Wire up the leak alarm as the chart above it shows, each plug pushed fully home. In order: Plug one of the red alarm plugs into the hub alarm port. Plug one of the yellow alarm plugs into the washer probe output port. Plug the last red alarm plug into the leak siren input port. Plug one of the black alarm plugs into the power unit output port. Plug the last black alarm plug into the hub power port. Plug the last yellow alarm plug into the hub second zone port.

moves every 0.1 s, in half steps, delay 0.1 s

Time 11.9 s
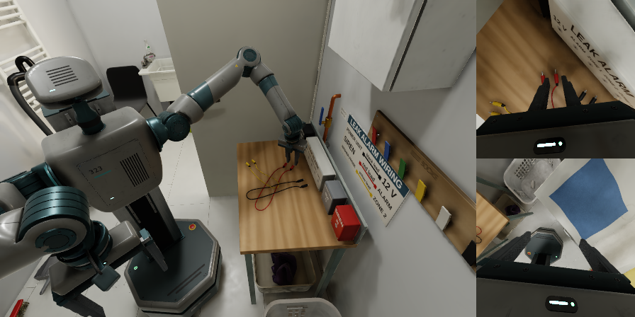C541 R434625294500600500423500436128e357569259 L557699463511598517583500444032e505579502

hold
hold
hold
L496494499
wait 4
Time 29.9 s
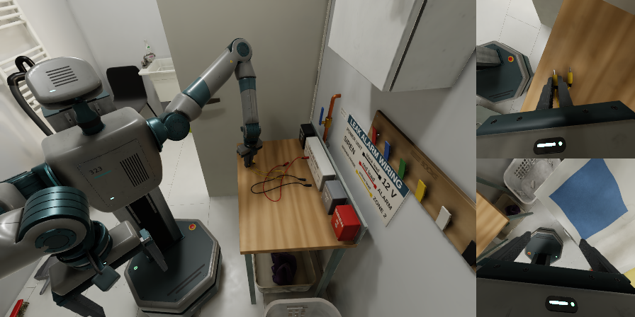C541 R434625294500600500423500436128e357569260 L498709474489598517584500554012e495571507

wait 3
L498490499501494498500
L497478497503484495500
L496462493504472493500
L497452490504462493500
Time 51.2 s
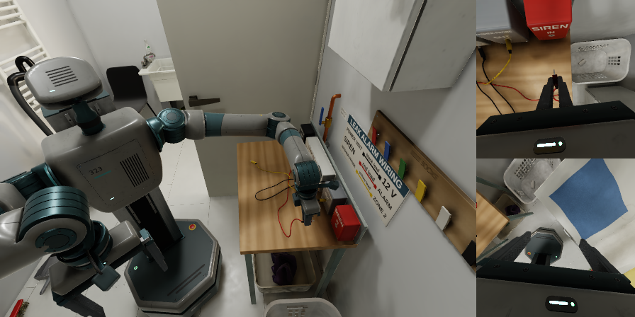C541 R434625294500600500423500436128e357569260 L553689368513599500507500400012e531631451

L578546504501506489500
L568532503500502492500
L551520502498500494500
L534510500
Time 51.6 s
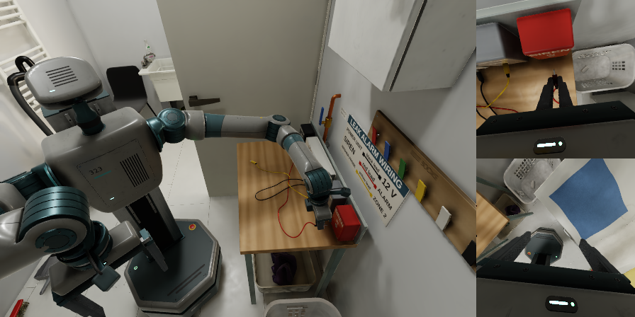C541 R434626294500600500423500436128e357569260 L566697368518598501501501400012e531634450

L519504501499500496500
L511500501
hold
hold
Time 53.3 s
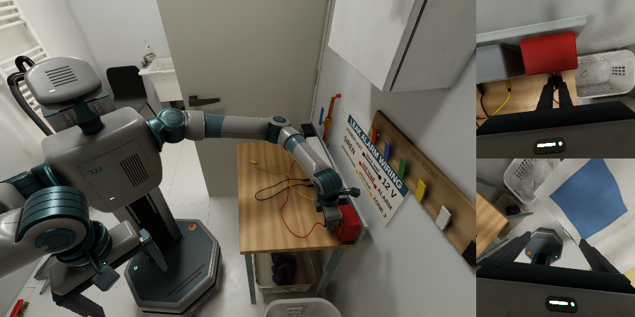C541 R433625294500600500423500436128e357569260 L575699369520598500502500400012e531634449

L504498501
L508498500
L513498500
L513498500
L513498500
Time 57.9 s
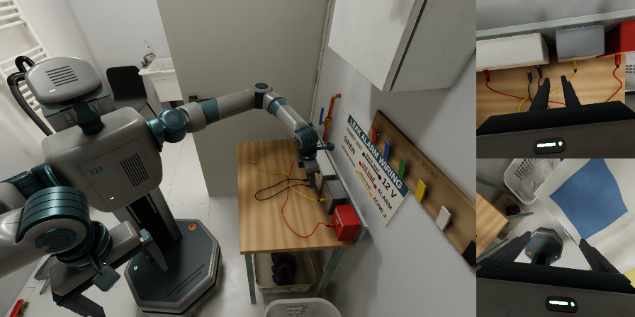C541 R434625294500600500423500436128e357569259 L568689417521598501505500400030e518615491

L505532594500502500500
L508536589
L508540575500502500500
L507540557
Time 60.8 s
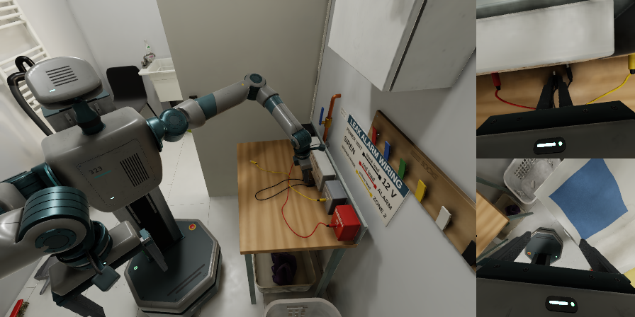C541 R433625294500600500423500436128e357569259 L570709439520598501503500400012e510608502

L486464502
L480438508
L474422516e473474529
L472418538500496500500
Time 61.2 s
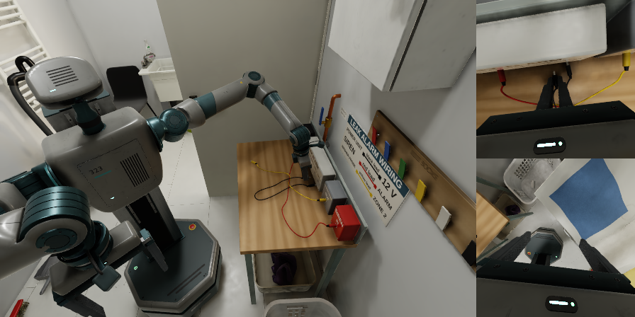C541 R434626294500600500423500436128e357569259 L568703440521598501503500400012e509605503

L473424556500492500500
L474436575500490500500
L478446586500490500500
L479456592501490502500
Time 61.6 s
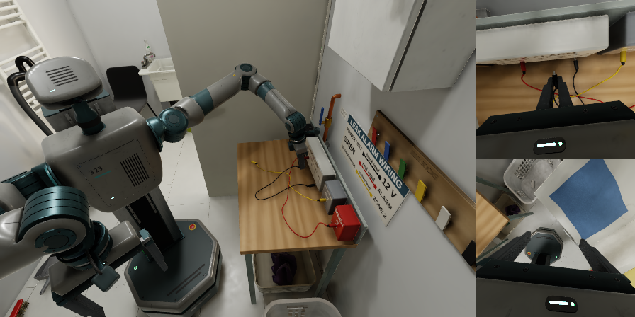C541 R433625294500600500423500436128e357569259 L564691449521598501507500400012e501598510

L483464597500492500500
L484476599500494500500
L487488602
L491498603
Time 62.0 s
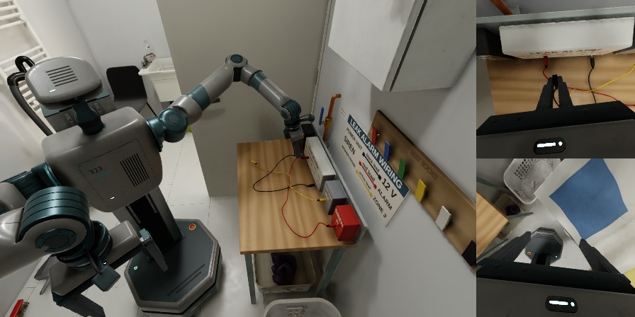C541 R434625294500600500423500436128e357569259 L562686465521598502511500401012e491590517

L493504602e456484526
L497506601500502500500
L499508601
L499512602502504499500
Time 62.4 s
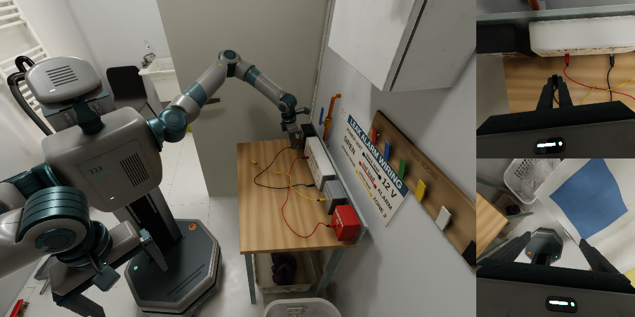C541 R434625294500600500423500436128e357569259 L561687481521598502511500401012e483585522

L501516602502504499500
L505520601502506499500
L508526598500506500500
L515534593500510500500
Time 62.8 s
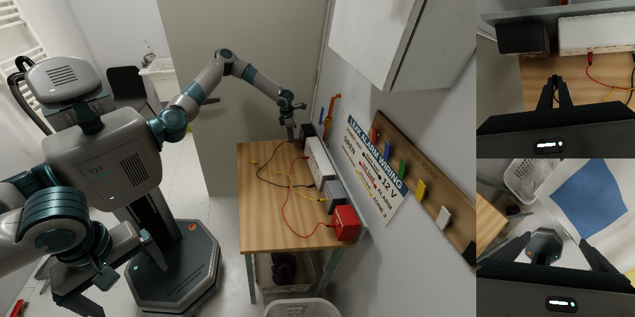C541 R433625294500600500423500436128e357569259 L562690498520598502508500400012e478584525

L521540585502512499500
L532540564502510499500
L535534542502508499500
L535522521
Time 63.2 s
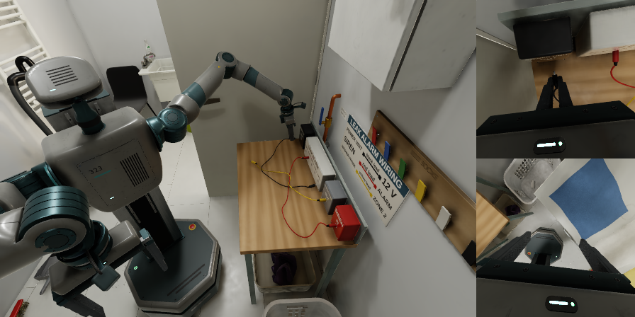C541 R433625294500600500423500436128e357569259 L566697511520598500503500400012e478588526

L528510510
L520502502
hold
hold
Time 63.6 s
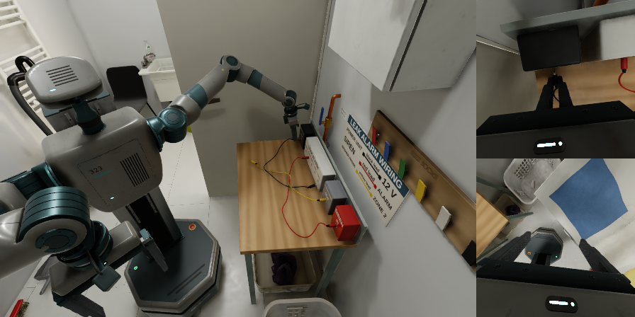C541 R434626294500600500423500436128e357569259 L571699513520598501501500400012e482592524

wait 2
L501496498
L505496496
L507496496
L506496498
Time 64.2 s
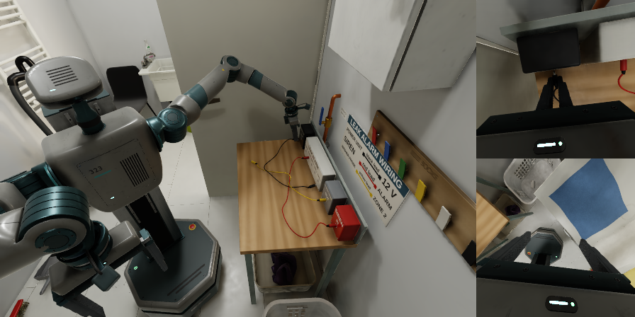C541 R433625294500600500423500436128e357569259 L571699512520598501501500400012e483593524

L504496501
hold
hold
hold
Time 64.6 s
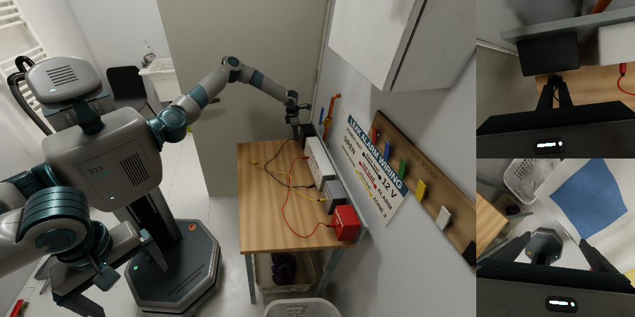C541 R434625294500600500423500436128e357569259 L572699512520598501501501400012e484593523

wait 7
L499498498
L501498498
L506498498
L508498498
L510496497
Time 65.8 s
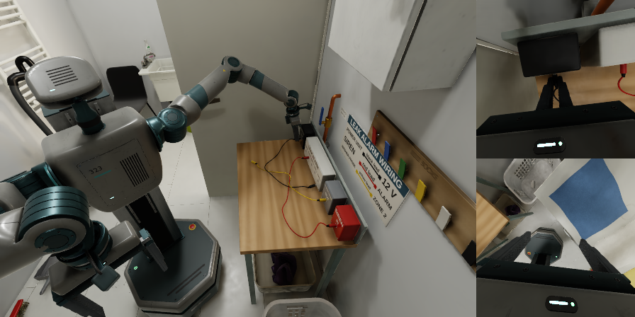C541 R433625294500600500423500436128e357569259 L573699512520598501502501400012e485593523

L510496499
L512498498
L514498498
L516498497
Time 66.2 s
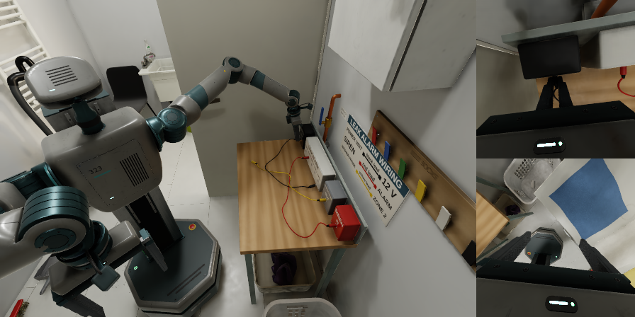C541 R433625294500600500423500436128e357569259 L574699512519598501502501400012e486594522

L516496497
L514496498
L512496498
hold
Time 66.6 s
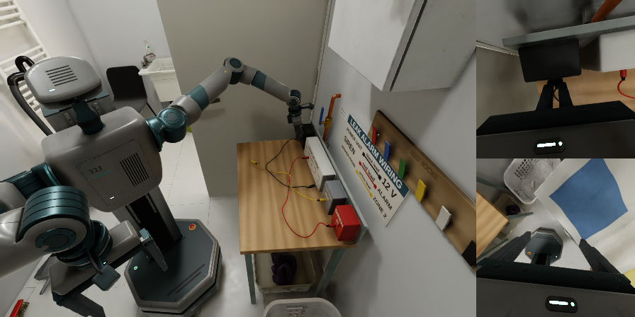C541 R433625294500600500423500436128e357569259 L575699512518598501502501400012e487595522

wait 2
L508498498
L504498499
L501498498
L499498498
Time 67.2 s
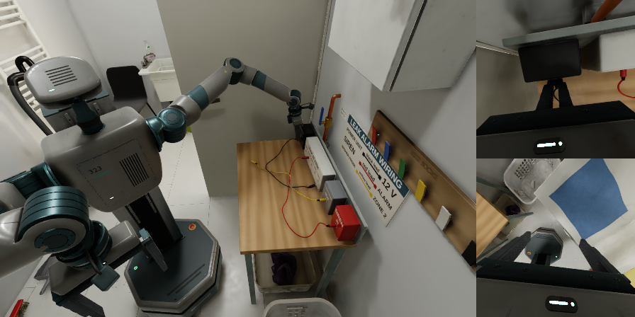C541 R433625294500600500423500436128e357569259 L575699512518598501502501400012e487595522

hold
L497498497
hold
hold
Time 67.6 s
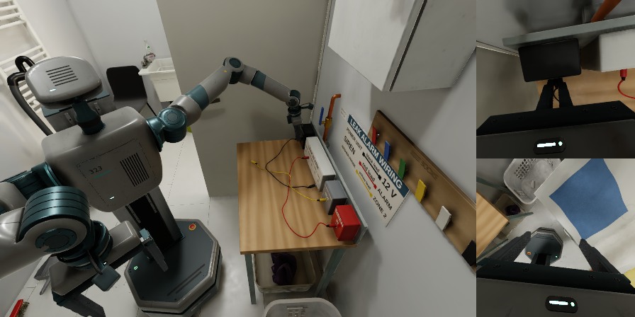C541 R434626294500600500423500436128e357569259 L575699512520598501502501400012e486594522

hold
L499496496498500499514
hold
L498498499
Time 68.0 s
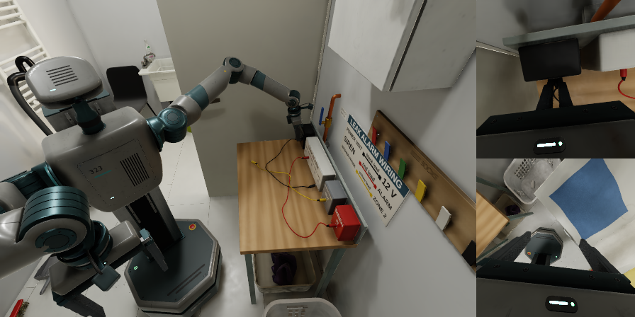C541 R434625294500600500423500436128e357569259 L575699512520598501502501400019e486594522

hold
hold
hold
L498496501
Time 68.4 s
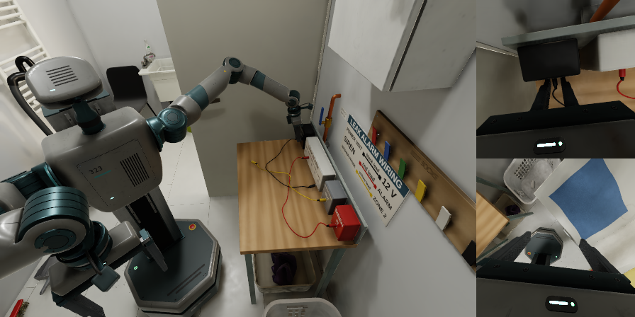C541 R433625294500600500423500436128e356569259 L575699512521598500502500400026e486594522

hold
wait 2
L492482500
L484464496
L476446484e472478512
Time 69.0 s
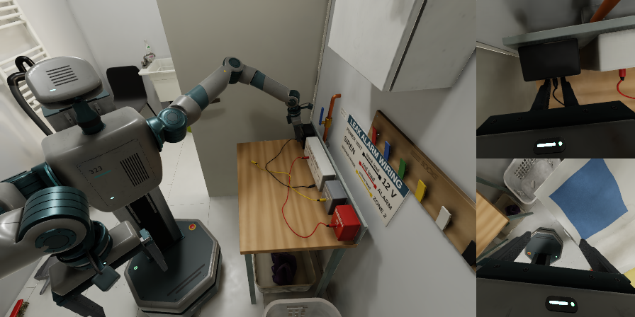C541 R434625294500600500423500436128e357569259 L575699512520598500502500400026e485594522

L469438466500498500500e470476513
L470444440500496500500
L474458420500494500500
L480472406500492500500
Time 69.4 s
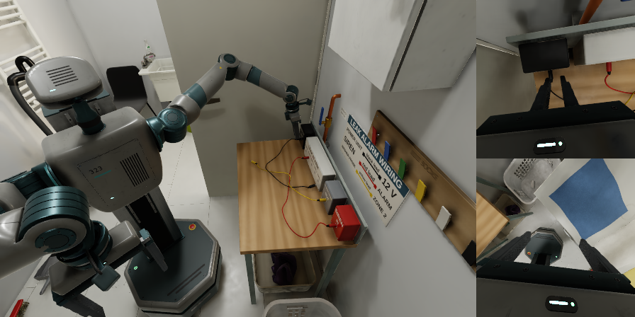C541 R433625294500600500423500436128e357569259 L570689506521598501503500400026e480588524

L486482398500492500500
L491486394500490500500
L494490395500490500500
L498494396498490501500
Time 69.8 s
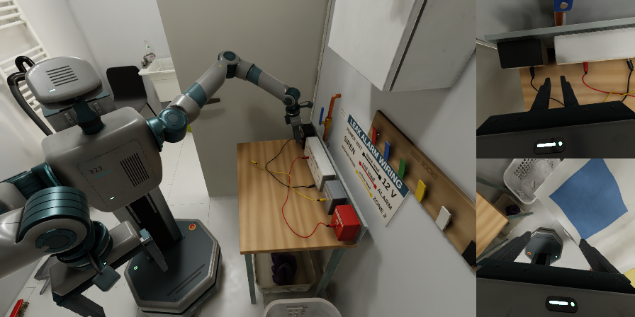C541 R434626294500600500423500436128e357569259 L568686492521598502507501400026e483587523

L500498396498490501500
L503502397498488501500
L503506397500488500500
L503508399500486500500
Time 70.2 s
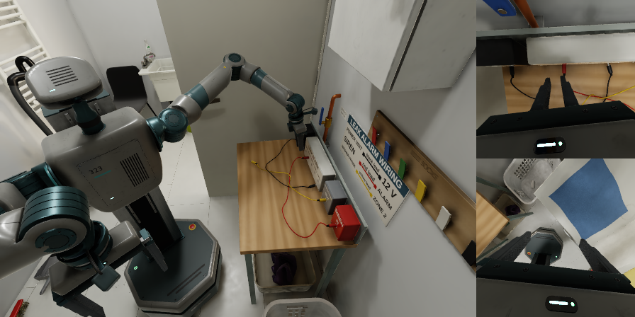C541 R434625294500600500423500436128e357569259 L569686474520598503513500401026e490589518

L503512397500486500500
L503514397500486500500
L502516395499486498500
L503518397499486498500
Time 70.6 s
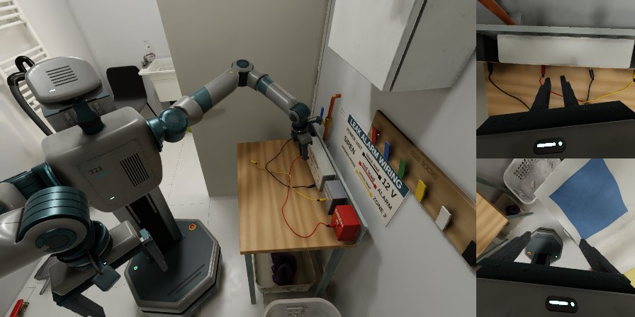C541 R434625294500600500423500436128e357569259 L570688458520598505521501402026e499596512

L503520399499486498500
L506526400500486500500
L507534406500486500500
L508540422500488500500
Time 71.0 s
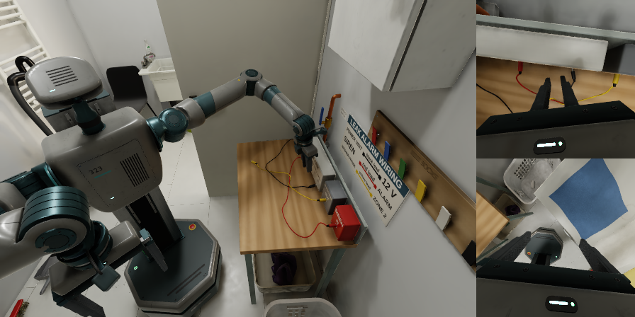C541 R433625294500600500423500436128e357569259 L571693439519598507530500405026e511608501

L507542441
L507534462499494498500
L506526477
L502514487
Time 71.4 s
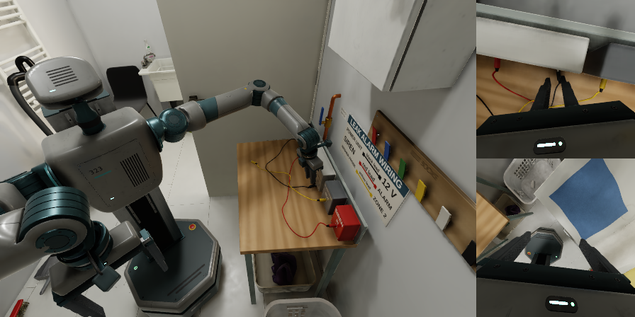C541 R434626294500600500423500436128e357569259 L572699430519598508535501406026e515613495

L500508492
hold
hold
hold
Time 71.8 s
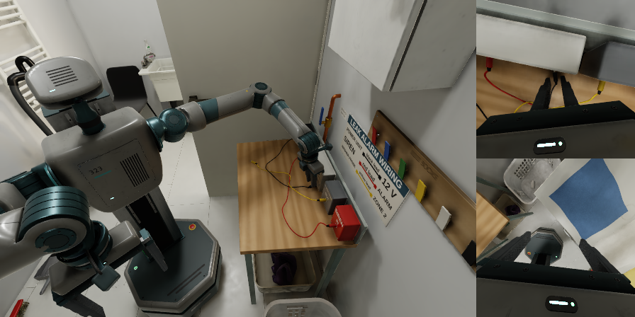C541 R434625294500600500423500436128e357569259 L573701428519598508535500406026e516615494

L501506502
L501516504500502500500
L501524504
L501528504
L501526502
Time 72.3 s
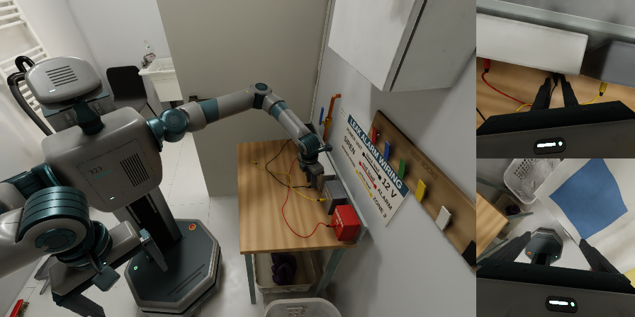C541 R433625294500600500423500436128e357569259 L573704428519598508535500406026e517616493

L501522502
L500514500
L500508500
hold
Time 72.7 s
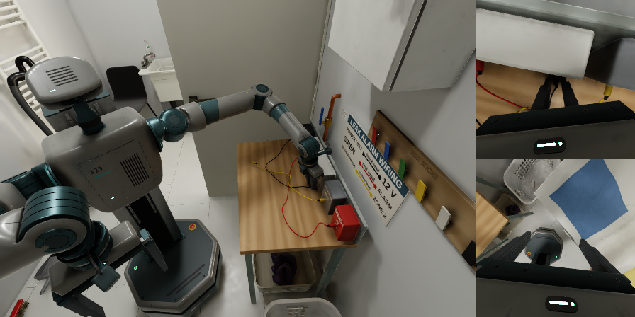C541 R434625294500600500423500436128e357569259 L574708428519598507535500406026e517617492

L498500501
hold
L496498501500500500474
hold
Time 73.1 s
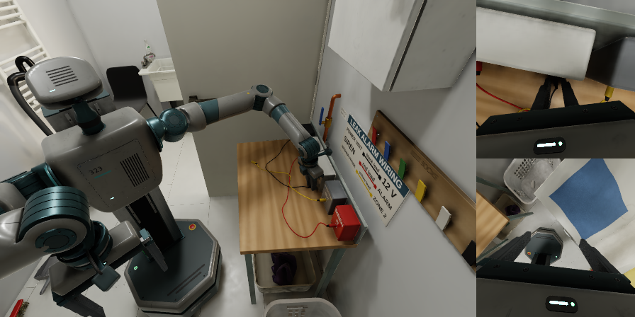C541 R434625294500600500423500436128e357569259 L574709429519598507535500406026e517617492

hold
hold
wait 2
L493484498
L486470496
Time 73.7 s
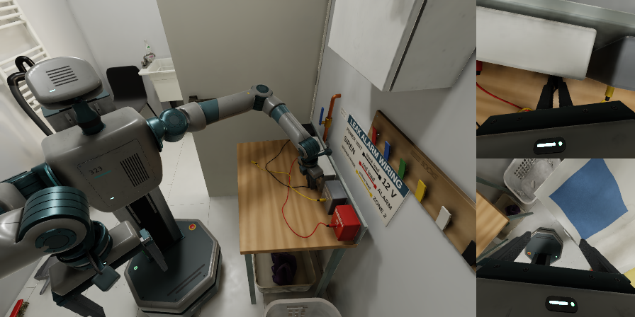C541 R434625294500600500423500436128e357569259 L574709429519598508535500406012e517617492

L477448494
L471434494
L469422495500502500500
L472418498
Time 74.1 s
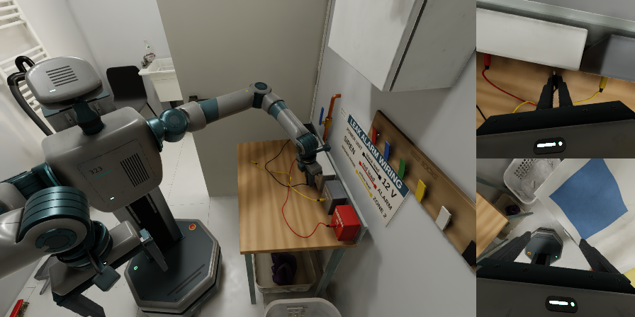C541 R434625294500600500423500436128e357569259 L571701428520598507535500406012e516615494

L475416501500504500500
L478414502500506500500
L476414503501508502500
L478414504501508502500
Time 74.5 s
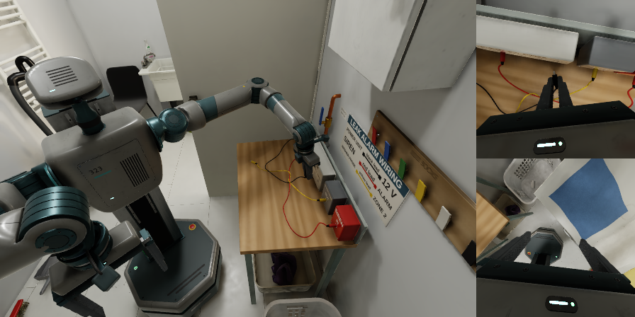C541 R434625294500600500423500436128e357569259 L567688427520598507532500405012e514611497

L478416511501508502500
L478418517500508500500
L476420526500508500500
L475424535500506500500e476482530
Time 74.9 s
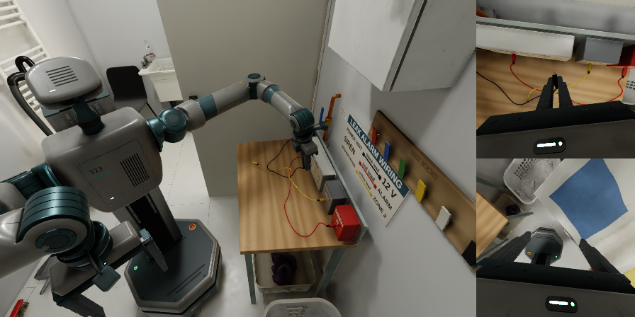C541 R434626294500600500423500436128e357569259 L564674429520598506528500404012e511607500

L475428543500506500500e469480534
L476434547500506500500
L480446546500506500500
L482460539
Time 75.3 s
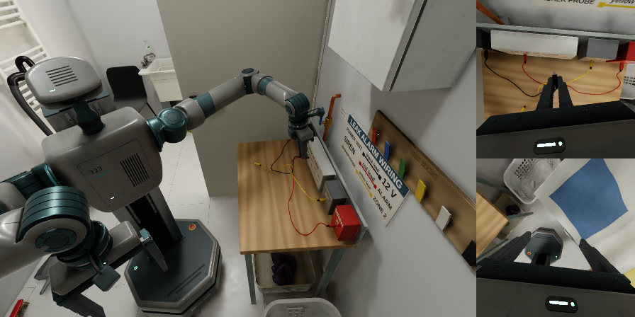C541 R434625294500600500423500436128e357569259 L560663436520598505524500403012e506603506

L489474524
hold
hold
L498498501
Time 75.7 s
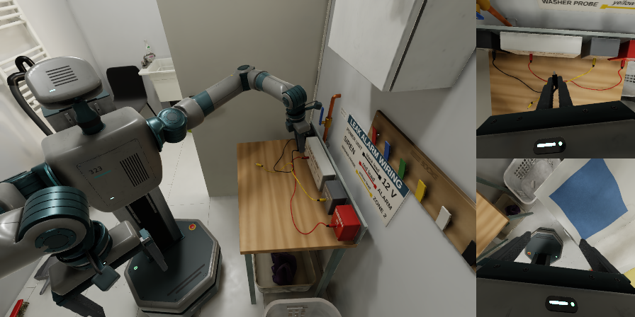C541 R434625294500600500423500436128e357569259 L559659440520598505523500403012e502600510

hold
L498498501500502500500
hold
hold
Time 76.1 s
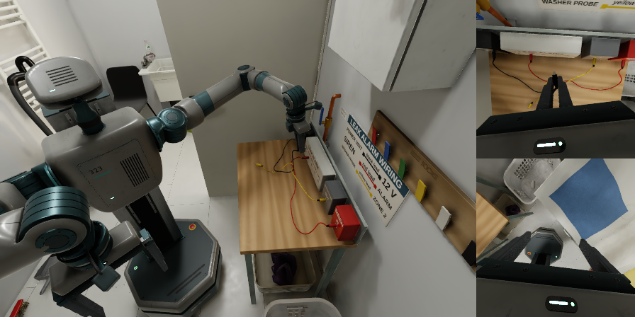C541 R434626294500600500423500436128e357569259 L559659440520598505522500403012e502600510

hold
L497486509
L493474519
L491458534
L488448545
